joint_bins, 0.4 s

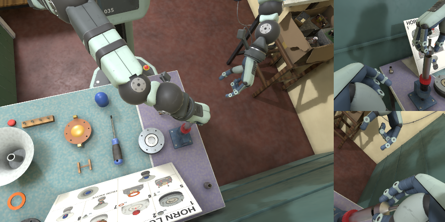R joints 127 -15 7 55 -42 -37 -17, 588 82 233, 0 0 -100, 35 94 0, 18, tips 13 22 104, 20 51 105, 5 54 105, -9 36 47. L joints 151 34 -11 103 -32 -23 -7, 525 235 228, -9 -66 -75, -99 14 0, 36, tips 13 -6 104, 13 -72 105, 5 -37 62, -8 -34 55. Torso joints 679. Base. Camera 713 -121 807, -28 22 -93, 38 92 10

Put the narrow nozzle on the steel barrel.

130 126 125 137 128 140 124 10 128 128 128 128 128 128 128 128 128 128 128 128 128 128 128 128 128 128 128 113 128 128 128 128 128 128 128 128 128 128 128 128 128 128 128 128
